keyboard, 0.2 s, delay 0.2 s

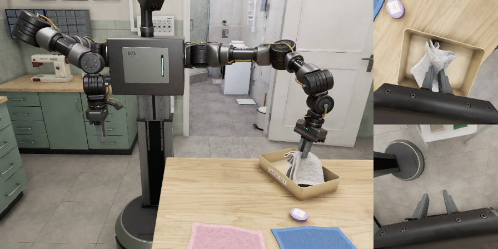R -334 460 956, 0 100 0, 6 0 -100, 35. L 454 509 911, -16 99 -6, -37 0 93, 13. Camera 632, 0 39 92, 100 -1 0

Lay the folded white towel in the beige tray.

L> a9 f16 w16 x6
